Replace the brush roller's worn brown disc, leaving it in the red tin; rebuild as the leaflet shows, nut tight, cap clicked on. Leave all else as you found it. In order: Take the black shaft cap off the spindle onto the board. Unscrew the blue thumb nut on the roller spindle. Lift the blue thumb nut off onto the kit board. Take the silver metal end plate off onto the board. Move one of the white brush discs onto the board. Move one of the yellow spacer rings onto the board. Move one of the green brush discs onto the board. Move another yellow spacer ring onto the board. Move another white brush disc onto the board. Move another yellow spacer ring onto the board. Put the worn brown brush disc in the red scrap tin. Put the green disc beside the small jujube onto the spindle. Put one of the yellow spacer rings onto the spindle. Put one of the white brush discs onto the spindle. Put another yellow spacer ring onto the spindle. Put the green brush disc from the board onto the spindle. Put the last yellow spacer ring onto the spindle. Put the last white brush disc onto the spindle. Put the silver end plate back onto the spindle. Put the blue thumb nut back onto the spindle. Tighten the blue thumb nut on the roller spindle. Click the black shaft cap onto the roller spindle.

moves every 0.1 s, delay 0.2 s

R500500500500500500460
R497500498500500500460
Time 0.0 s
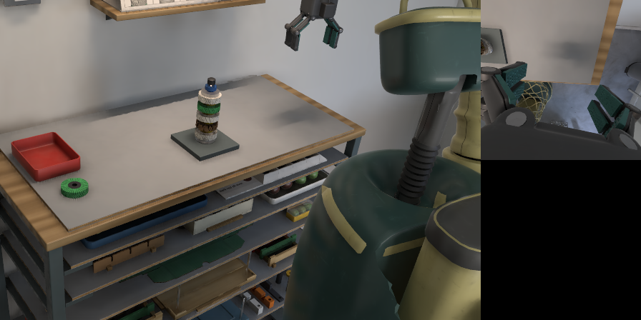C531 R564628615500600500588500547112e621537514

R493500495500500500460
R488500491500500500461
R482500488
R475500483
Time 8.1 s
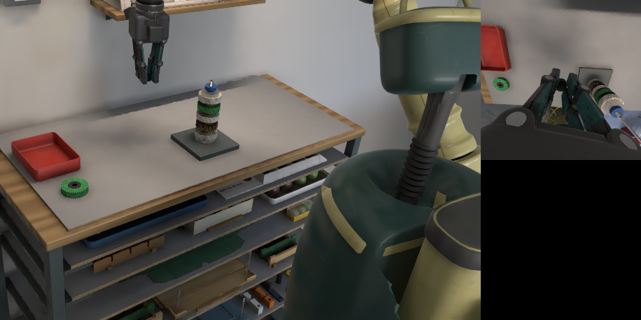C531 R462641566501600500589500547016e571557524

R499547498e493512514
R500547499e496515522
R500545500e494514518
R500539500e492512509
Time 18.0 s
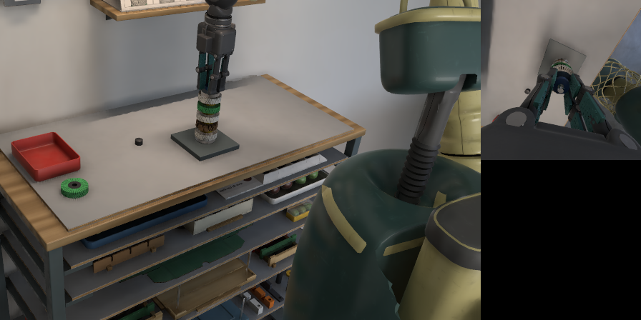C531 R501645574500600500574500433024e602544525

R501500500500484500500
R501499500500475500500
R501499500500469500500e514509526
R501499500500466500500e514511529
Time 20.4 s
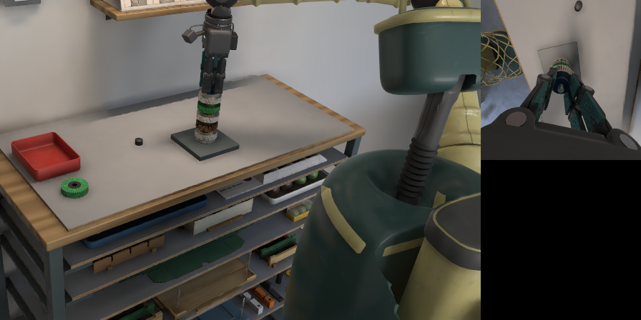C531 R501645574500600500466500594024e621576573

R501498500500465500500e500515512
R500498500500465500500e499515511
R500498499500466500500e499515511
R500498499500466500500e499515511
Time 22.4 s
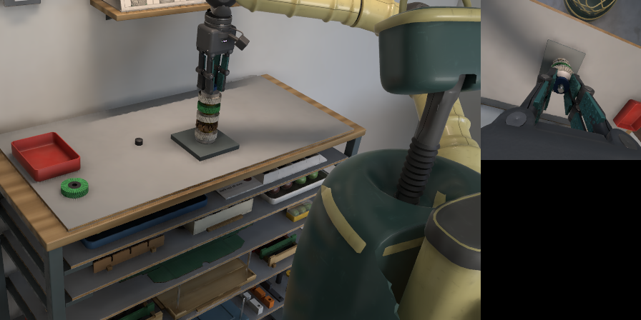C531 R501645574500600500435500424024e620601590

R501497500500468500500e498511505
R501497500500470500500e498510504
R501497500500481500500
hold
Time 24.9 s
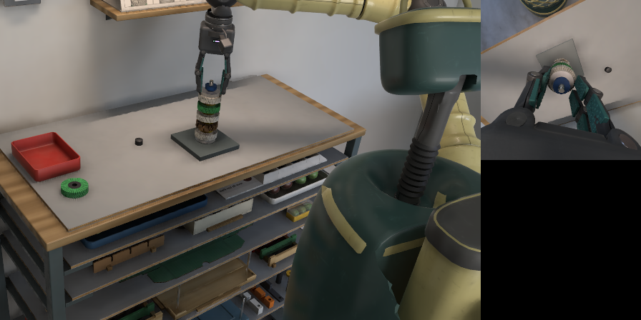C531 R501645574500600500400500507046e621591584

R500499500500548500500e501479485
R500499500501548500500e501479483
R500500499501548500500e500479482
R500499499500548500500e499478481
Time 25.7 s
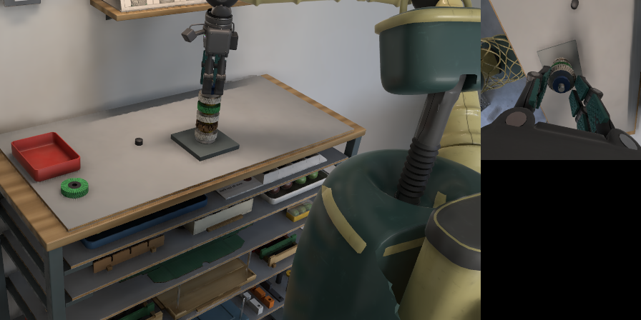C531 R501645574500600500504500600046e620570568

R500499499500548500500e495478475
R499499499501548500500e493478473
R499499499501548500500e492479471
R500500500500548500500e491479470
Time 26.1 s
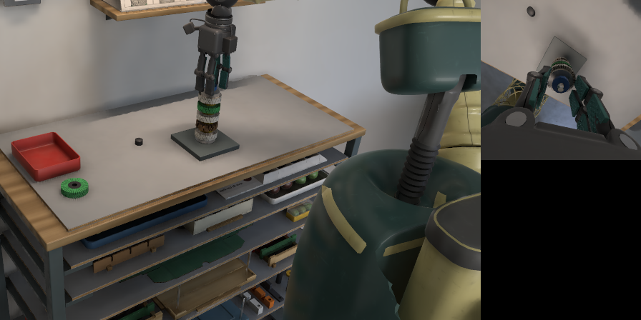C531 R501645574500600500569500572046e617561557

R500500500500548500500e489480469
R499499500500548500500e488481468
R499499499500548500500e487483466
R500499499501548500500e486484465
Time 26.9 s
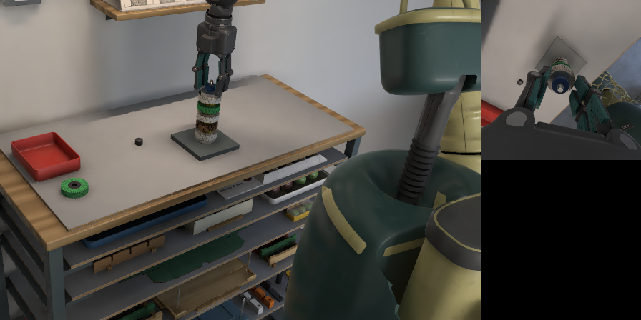C531 R501645574500600500585500447046e606547532

R501499500501547500500e479493463
R500500500501542500500e479496466
R499500499500537500500e481497470
R500500500500529500500e485499477
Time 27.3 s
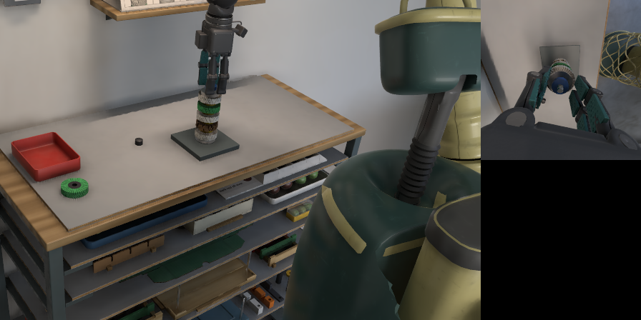C531 R501645574500600500529500404046e597543517

R501500500500521500500e489500483
R500500500500511500500e494500491
hold
hold
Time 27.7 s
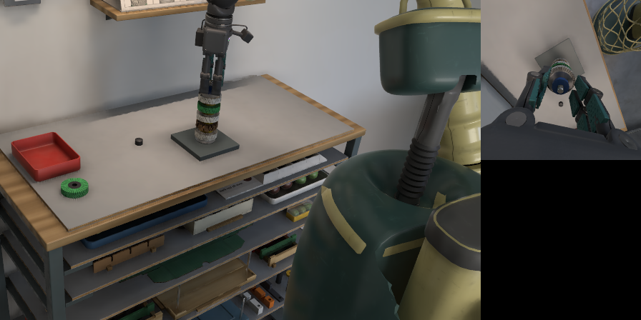C531 R501645574500600500490500400046e590542507

R501500500500500500500
R500500500500500500460
R500500500500500500460
R500500500500500500460
R500500500500500500468
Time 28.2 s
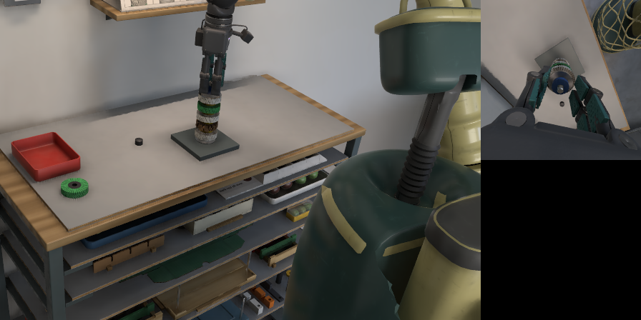C531 R501645574500600500489500401041e589542506

hold
hold
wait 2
R500498500500492500500
R500497500500483500500
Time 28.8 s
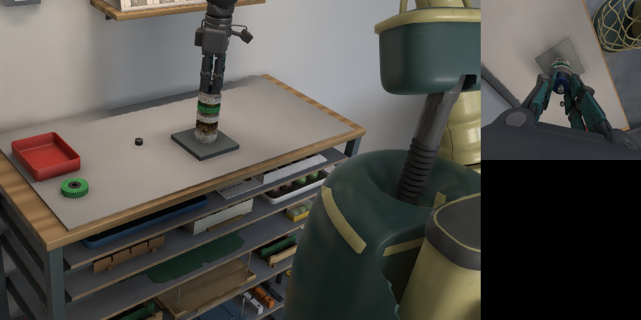C531 R501645574500600500489500401025e589542506

R500497500500474500500
R500497500500466500500e519501527
R500497499500463500500e521502531
R501497499500462500500e521504531
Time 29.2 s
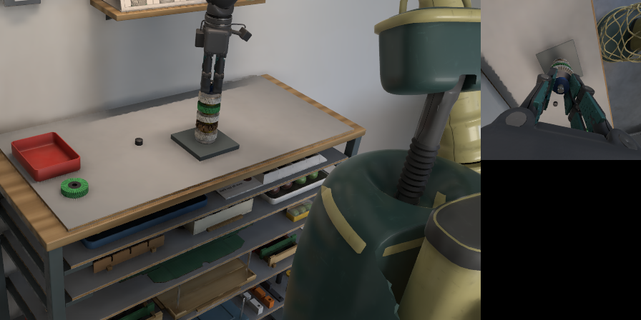C531 R501645574500600500519500402025e595543514

R501497499500462501500e520506531
R501497499499462501500e519507531
R501497499499462500500e517508531
R501497499499462500500e517510531
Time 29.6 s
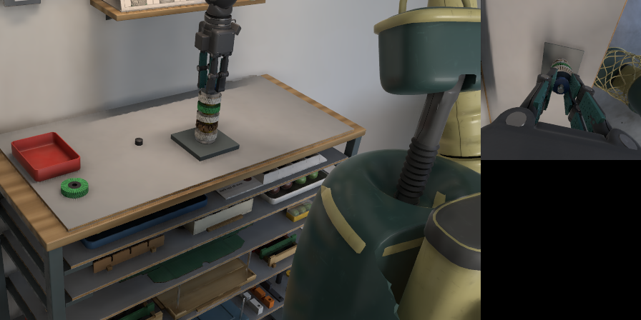C531 R501645574501600501569500428025e603545526

R501497499499463500500e516511530
R501497499499462500500e514513530
R501497499499462500500e513514530
R501497499499462500500e512514528
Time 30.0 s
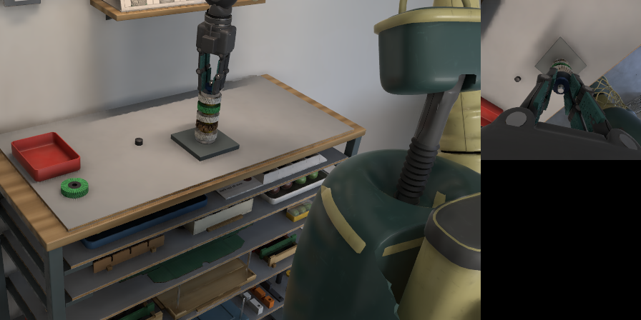C531 R501645574500600501597500477025e610549539

R501497499499462500500e511515527
R501497499499463500500e510516527
R501498499499463500500e509516526
R501498499500462499500e507517524
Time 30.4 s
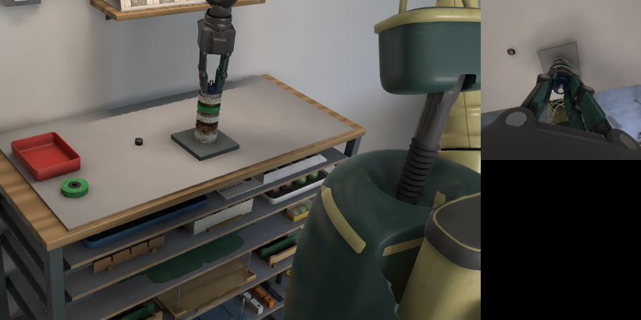C531 R501645574500600501594500534025e615556550

R501498499500462499500e507518524
R501497499499462500500
R501497499499463500500
R501498499500464499500e504516519
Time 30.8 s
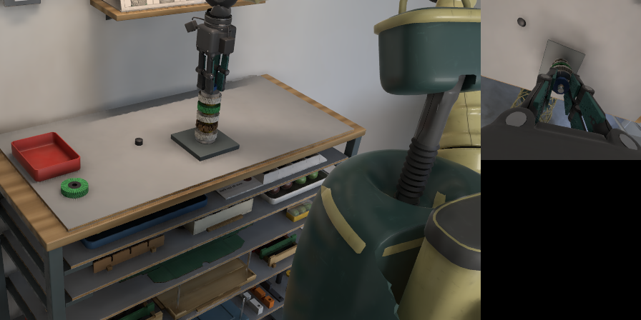C531 R501645574500600501561499579024e618563560

R501497499500470499500
R501496499499479500500
R501496499500489500500
hold
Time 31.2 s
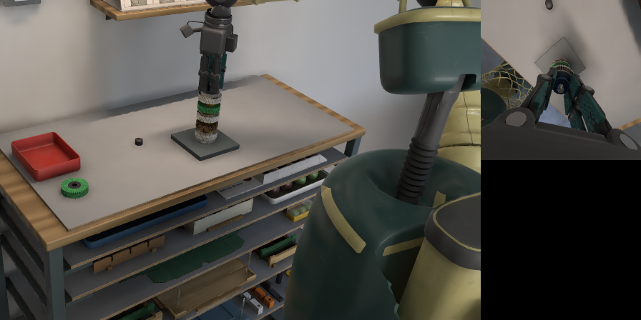C531 R501645574500600501521499598024e620568566

hold
R501497499500484500500
R501497499500468500500e502516515
R501497500499463499500e502519518
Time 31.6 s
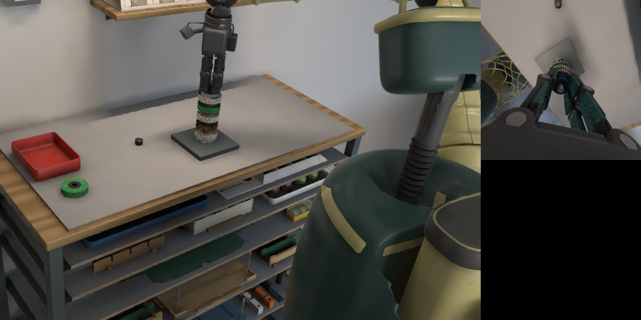C531 R501645574500600501511499599024e620569567

R501497500500463499500e501517516
R500497500500463500500e501516514
R499497500500462500500e500517513
R500496500500462500500e499516513
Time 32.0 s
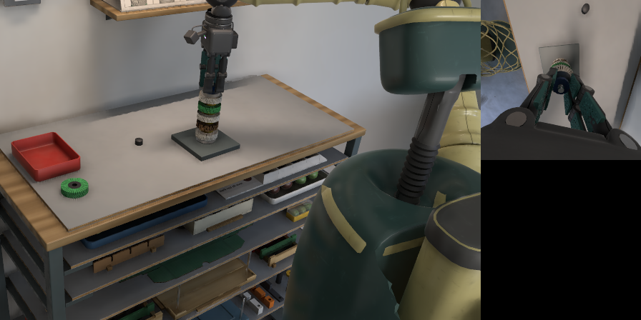C531 R501645574500600501460499592024e621576574

R500497499500462500500e499516512
R500497499500462500500e498515511
R499497499500463500500e498515510
R499497499500463499500e497515510
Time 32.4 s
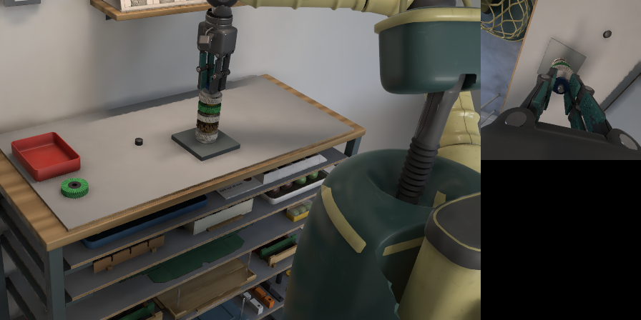C531 R501645574500600501413499549024e622585581

R499497499500462499500e497515509
R499497499500462500500e496514509
R499497499500462500500e496514508
R498497499500462499500e495514508
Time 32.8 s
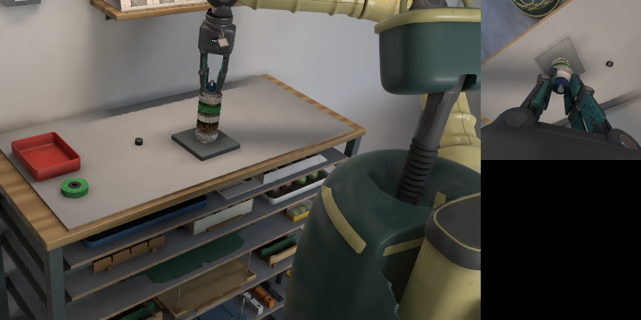C531 R501645574500600500400500502024e621591584

R498497499500462499500e495514507
R498497499500462500500e496513507
R499497498500462500500e496513506
R499497498500462500500e496512506
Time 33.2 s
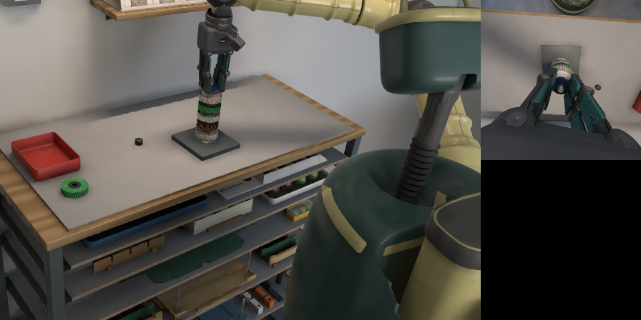C531 R501645575500600500419500442024e620599589

R499497498500462500500e495512505
R499497497500462500500e495512505
R499497497500465500500e495511504
R499497497500478500500e496506502
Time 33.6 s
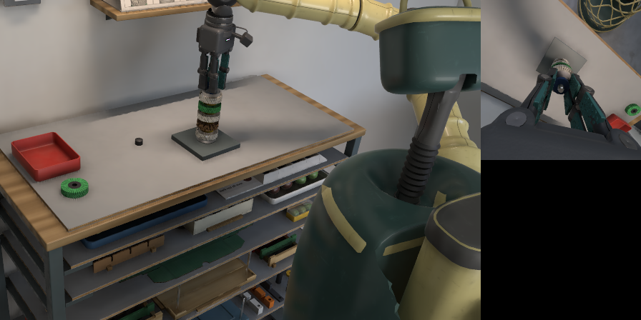C531 R501645575500600500463500407024e619605592

hold
hold
R499497497500500500500
hold
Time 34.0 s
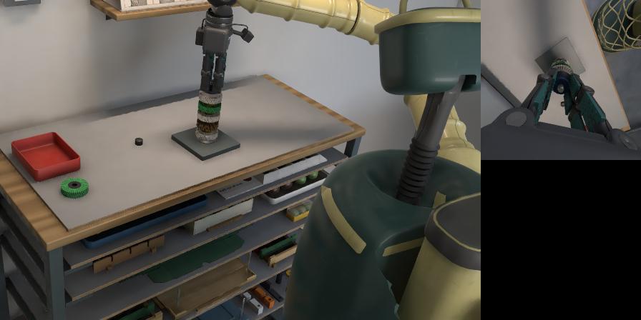C531 R501645575500600500489500401024e619607593

R500498498
R500499499500500500521
R500499500
hold
R500500499
R500501499500502500500
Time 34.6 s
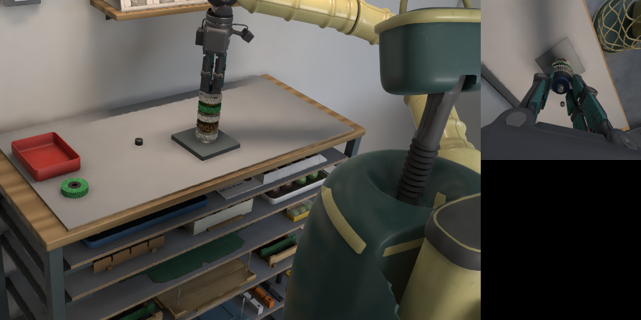C531 R502644575500600500489500401043e619607593

R500500499500508500500
R500499499500516500500
R500499499500526500500e501491496
R500500500500534500500e502490496
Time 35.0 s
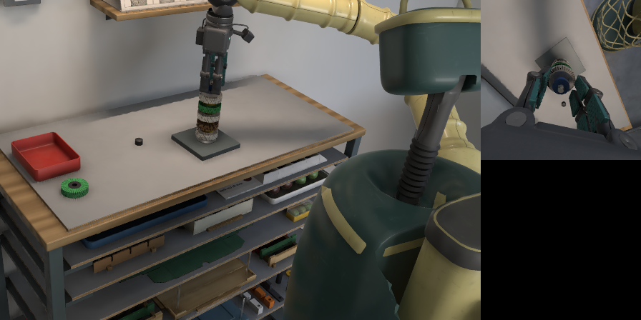C531 R502644575500600500484500401046e619606593

R500500500500541500500e502486494
R500499499500546500500e503483492
R500499499500547500500e503482490
R500500500500548500500e503482490
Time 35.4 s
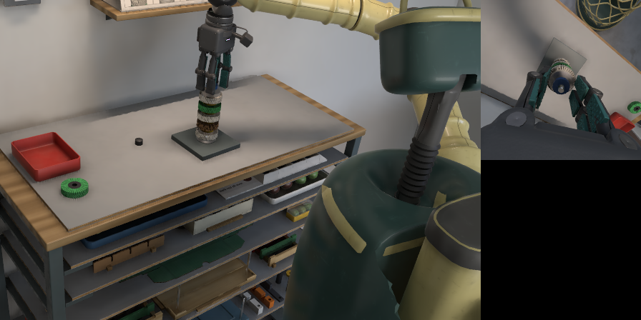C531 R502645575500600500440500420046e620601590

R500500500500548500500e502481489
R500499499500548500500e502480489
R500499499500548500500e502481488
R500499500500548500500e502480487
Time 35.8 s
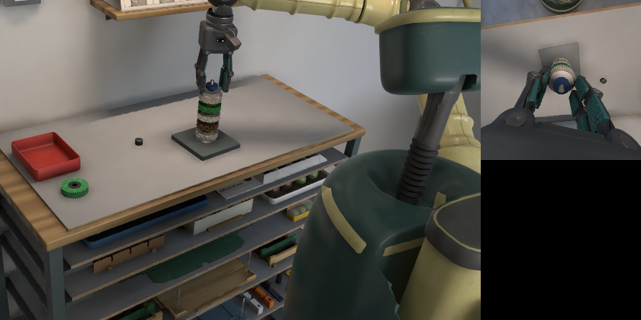C531 R502645575500600500402500480046e621593586

R500499500500548500500e501480486
R500499499500548500500e501479485
R500500500501548500500e500479484
R500500500501548500500e500479483
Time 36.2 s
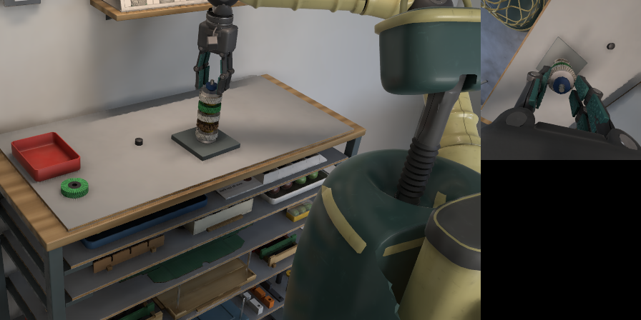C531 R502644575500600500418500558046e622583579

R499500499500548500500e499479482
R499499499500548500500e498479481
R500499500500548500500e498478480
R500499500500548500500e497478478
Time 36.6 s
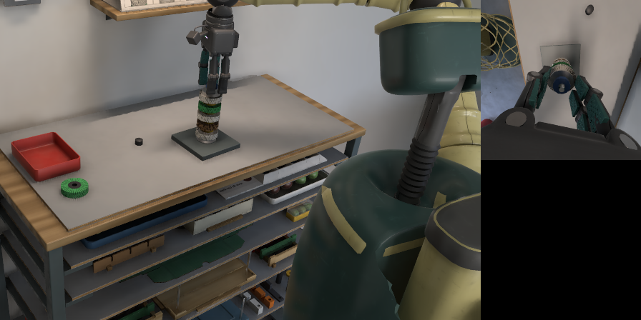C531 R502645575500600500469500595046e621576573

R500499500500548500500e496478477
R500500500500548500500e495478476
R500500500501548500500e494478474
R500500500501548500500e493479472
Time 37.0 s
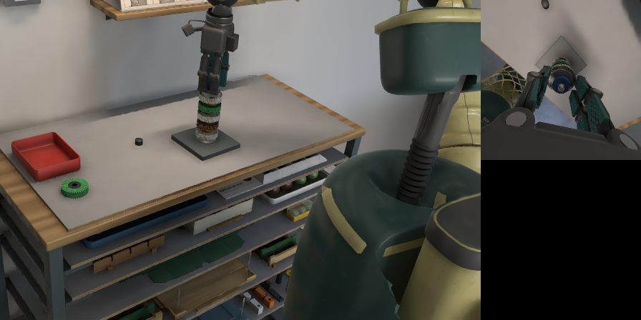C531 R502645575500600500539500592046e619566564

R500500499500548500500e491480471
R500499500500548500500e490480470
R500499500500548500500e489480468
R500499499500548500500e487481467
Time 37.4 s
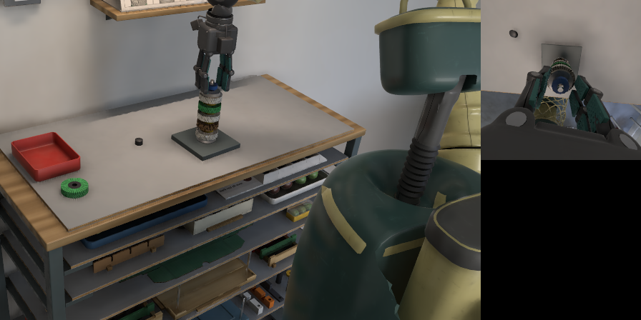C531 R502645575500600500591500542046e616557552

R500499499501548500500e486483466
R500500500501548500500
R500500500500548500500
R499499500500547500500e481488464
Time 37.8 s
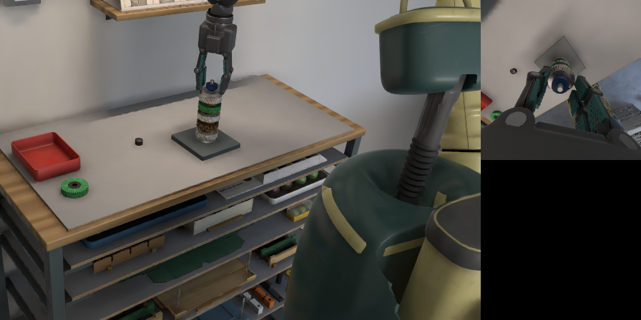C531 R502645575500600500596500472046e610549538

R500499500500548500500e481490464
R500500500500547500500e480492463
R499499499501543500500e480494465
R499499499501537500500
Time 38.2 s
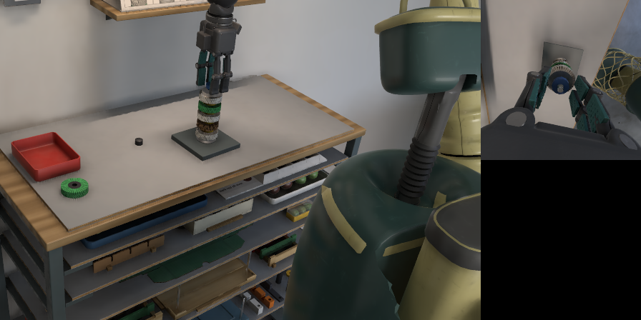C531 R502645575500600499545499411046e598543519

R500500500500529500500
R501500500500521500500
R500500500500511500500
hold
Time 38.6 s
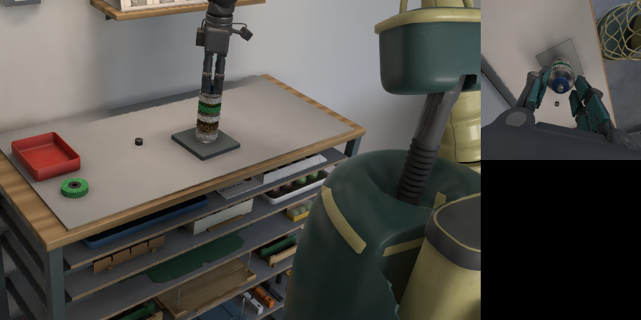C531 R501644575500600500499500400046e593542510

R500500500
hold
R500500499500500500460
R500500499500500500460
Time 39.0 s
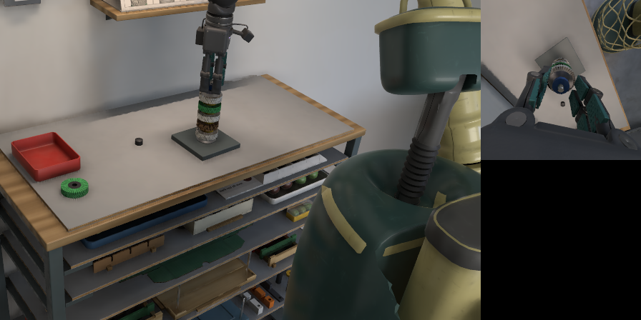C531 R502644575500600500489500401046e591542508

R500500500500500500460
R500499500500500500466
hold
hold
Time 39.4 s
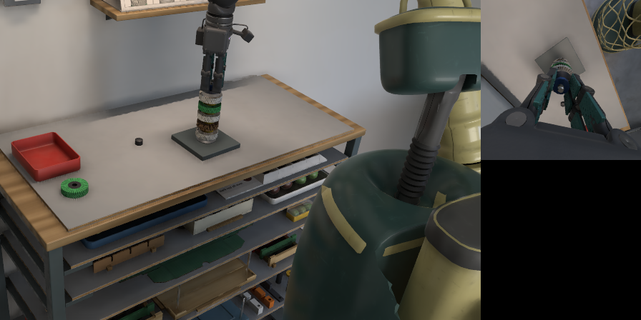C531 R501645575500600500489500401025e591542508

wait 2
R500499499500492500500
R501498499500483500500e510500514
R501498499500473500500e516501522
R500499499500466500500e518503528
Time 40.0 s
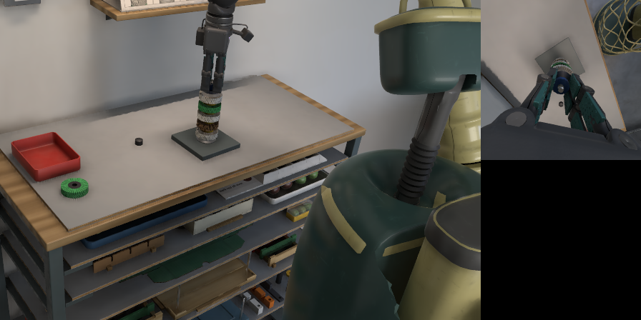C531 R501645575500600500497500400025e591542508

R501499499500463500500e519504530
R501499499500461500500e520505531
R501499499500461500500e519507531
R501499499500461500500e518508531
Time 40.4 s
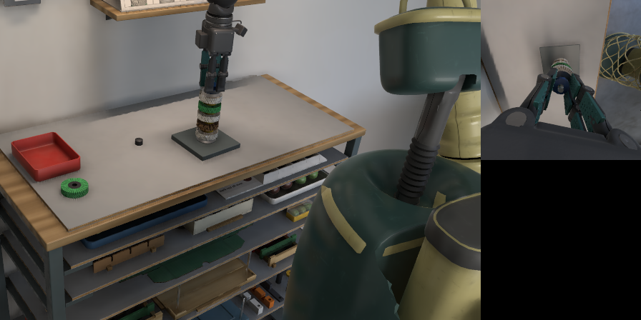C531 R501644575500600500545500411025e599543519

R501499499499462500500e517509531
R501499499499462500500e516511531
R501499499499461500500e515512530
R501499499499461500500e514513530
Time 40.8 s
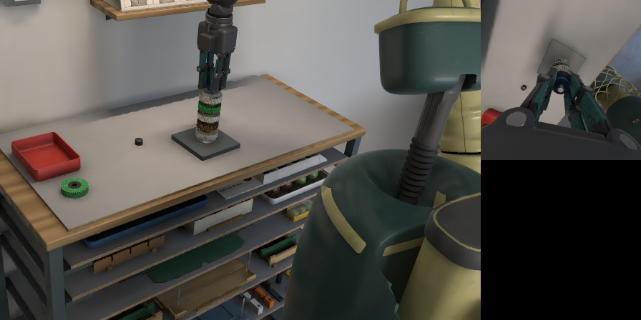C531 R501644575500600501586500449025e606546531

R501499499499461500500e513514530
R501499499499462500500e512516529
R501499499500462500500e510517528
R501499499500461499500e509517527
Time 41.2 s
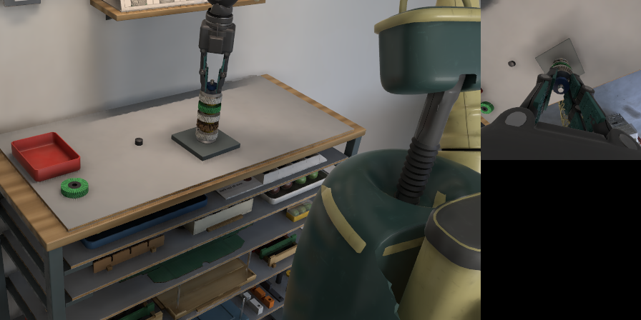C531 R501644575500600501600500505024e612552543

R501499499499461499500e508517526
R501499499499461500500e507517524
R501499499499462500500e506518523
R501499500500462499500e506518523
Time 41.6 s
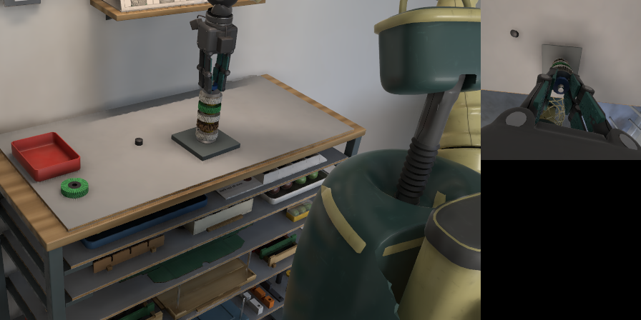C531 R501644575500600501581500558024e617558554

R501499500500461499500e505518522
R501499500499463500500e505517520
R501498500500470500500e503514515
R501497500500479499500
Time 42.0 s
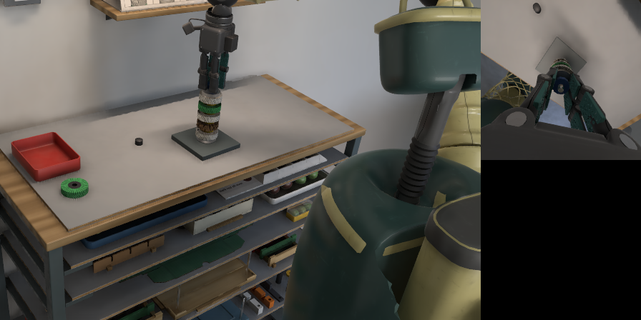C531 R501644575500600500531500595024e620568565

R501497500500489500500
R501497500500496500500
hold
hold
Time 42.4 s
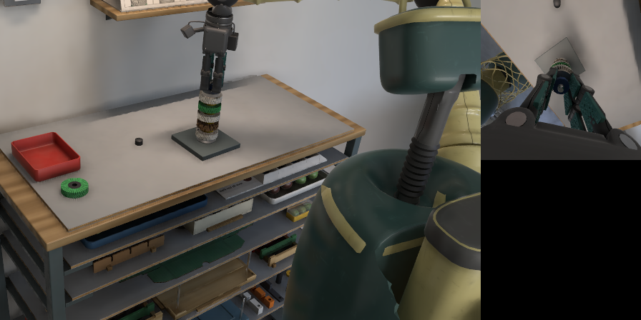C531 R501644575500600500511500599024e621570568

R501497500500493500500
R501497500500484500500
R501498500500474499500e501513512
R501498500500466499500e501517515
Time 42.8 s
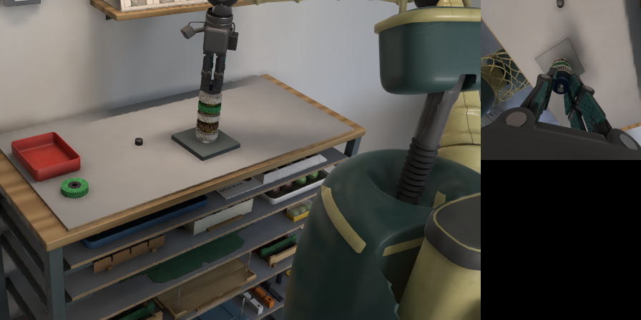C531 R501644575500600500499500600024e621572569

R501498500500462500500e501518515
R501498500500462500500e501517514
R501498500500462500500e500517514
R501498500500462500500e500516513
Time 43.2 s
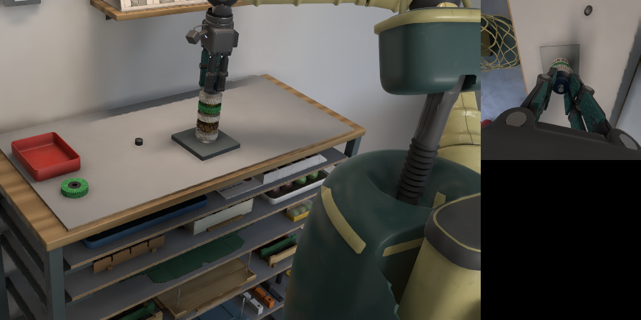C531 R501644575500600500454500589024e622577574

R500498500500462500500e499516512
R500498500500462500500e499516512
R500498500500462500500e499516511
R500498500500463500500e498516510
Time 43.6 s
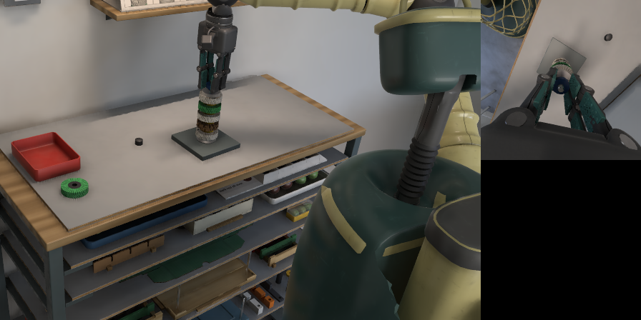C531 R501644575500600500413500550024e622584580

R500499500500462500500e498516510
R501498500500462500500e498515509
R500498500500462499500e498514508
R500498500500462499500e497514508
